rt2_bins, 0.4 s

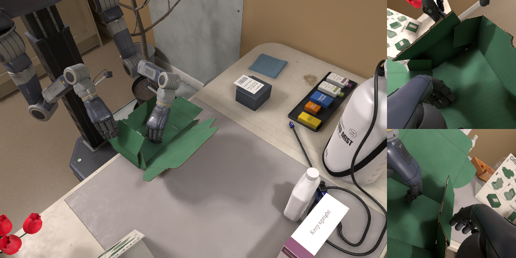R 408 -91 853, 6 -1 -100, 98 -16 6, 68, tips 16 5 124, 21 89 125, 4 88 125, -13 88 121, -27 90 109. L 508 49 767, 1 0 -100, -22 98 0, 48, tips 15 -15 124, 21 -78 125, 4 -78 125, -12 -79 122, -28 -80 109. Base. Camera 1198 -370 1719, -48 43 -76, 72 69 -6

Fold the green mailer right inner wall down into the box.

0 114 126 121 123 96 128 77 127 129 128 128 128 128 128 128 128 128 128 128 128 128 128 128 128 128 128 128 128 134 128 127 128 128 128 128 128 130 128 128 128 128 128 128 128 128 128 128
